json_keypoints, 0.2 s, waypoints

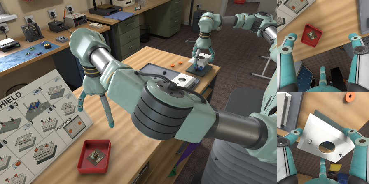R 457 -420 80, 0 1 -100, -12 -99 -1, 116, tips 0 -66 147, 57 33 147, -57 33 147. L 579 328 221, 0 0 -100, 0 -100 0, 142, tips 0 82 147, 71 -41 147, -71 -41 147. Base. Camera 208 636 655, 45 -64 -62, -84 -54 -5
{"right": {"points": [457.3, -420.6, 200.1, 465.2, -352.0, 80.6, 449.0, -487.3, 79.6], "thumb": [0.0, -66.1, 146.8], "index": [57.5, 32.7, 146.6], "middle": [-57.4, 32.6, 146.6]}, "left": {"points": [578.8, 327.7, 340.6, 578.6, 246.9, 220.5, 578.6, 409.0, 220.7], "thumb": [0.0, 82.0, 146.6], "index": [71.1, -41.0, 146.5], "middle": [-71.1, -41.0, 146.5]}, "base": [0.0, 0.0, 0.000]}

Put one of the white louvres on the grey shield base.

{"right": {"points": [457.4, -420.9, 174.5, 464.6, -359.7, 55.0, 450.0, -480.3, 54.0], "thumb": [0.0, -64.0, 147.0], "index": [48.6, 30.5, 147.6], "middle": [-48.5, 30.4, 147.6]}, "left": {"points": [579.0, 327.6, 340.5, 578.7, 246.6, 220.5, 578.7, 408.7, 220.5]}, "base": [-0.1, -0.2, 0.000]}
